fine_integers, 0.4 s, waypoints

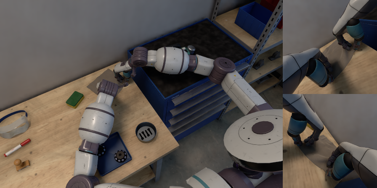R 905 163 23, 0 0 -100, 78 63 0, 10, tips 22 43 153, 30 73 155, 6 73 154. L 840 300 20, 0 -1 -100, -100 -9 0, 10, tips 22 -43 153, 29 -73 154, 6 -73 154. Camera 121 438 1032, 51 -26 -82, -49 -87 -3
90519,16272,2303,13568,28295,-49,1009,2156,4276,15325,2952,7324,15486,594,7326,15393,83959,29951,2044,23116,-21202,57,980,2152,-4287,15257,2947,-7304,15446,577,-7309,15446

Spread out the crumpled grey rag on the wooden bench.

90473,16264,1957,13530,28338,-93,960,2159,4291,15324,2953,7376,15487,591,7292,15475,84003,29950,1862,23199,-21080,18,1049,2052,-4285,15355,2967,-7356,15524,578,-7337,15463
